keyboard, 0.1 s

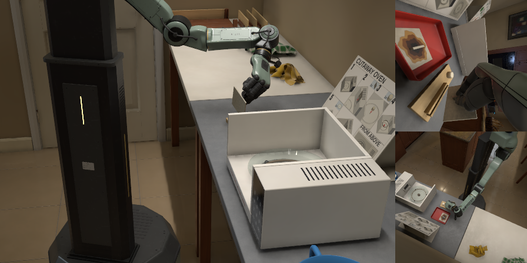R 169 753 1723, -62 77 -16, 25 0 -97, 0, tips 18 46 148, 23 63 151, 8 52 80, -14 50 71. Base. Camera 821, 0 45 89, 100 0 0

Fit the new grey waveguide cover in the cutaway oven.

-
